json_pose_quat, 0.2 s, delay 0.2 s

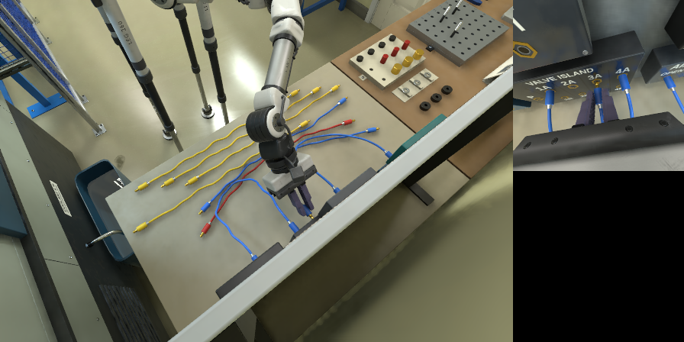R 967 -53 145, 70 2 -71, 4 -100 0, 14. Base. Camera 1066 -259 769, -35 24 -90, 58 82 -1
{"arm": {"position": [0.967, -0.053, 0.145], "rotation": [0.006, -0.924, -0.017, -0.381], "gripper": 0.014}, "base": [0.000, 0.000, 0.000]}

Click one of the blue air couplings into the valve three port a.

{"arm": {"position": [0.977, -0.052, 0.144], "gripper": 0.000}}
